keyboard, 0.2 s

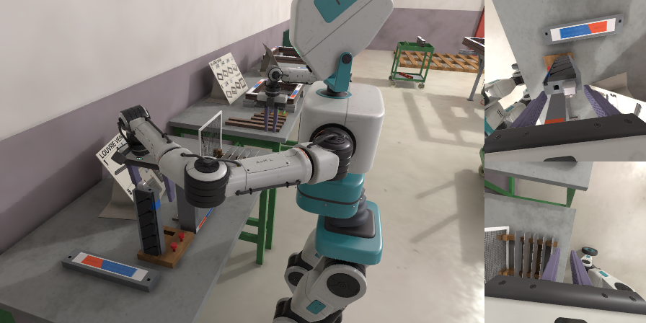R 143 587 1422, 0 100 0, 96 0 -29, 26. L -248 556 827, 6 98 18, -95 0 31, 95. Base. Camera 772, 1 47 88, 100 -2 0

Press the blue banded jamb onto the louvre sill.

L> a6 f1 s16 i1
